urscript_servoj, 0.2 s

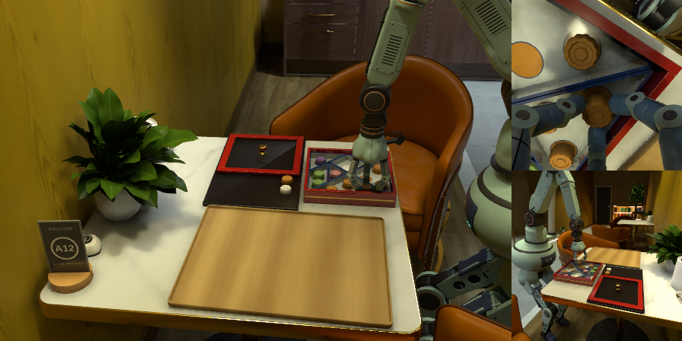R joints -2 21 136 -1 13 -97, 303 13 794, 0 0 -100, -16 99 0, 26, tips 0 -20 147, 19 11 146, -18 11 147. Torso joints 230. Base. Camera 216 1231 1538, 26 -82 -50, -96 -29 -2
servoj([-0.0351, 0.3737, 2.3790, -0.0117, 0.2190, -1.6887])
rq_move(209)
set_thumb([0.000, -0.020, 0.147])
set_index([0.019, 0.011, 0.146])
set_middle([-0.018, 0.011, 0.147])
set_torso([0.230])
set_base([0.000, 0.000, 0.0000])

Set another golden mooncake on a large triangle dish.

rq_move(201)
set_thumb([0.000, -0.023, 0.147])
set_index([0.020, 0.012, 0.146])
set_middle([-0.020, 0.011, 0.147])
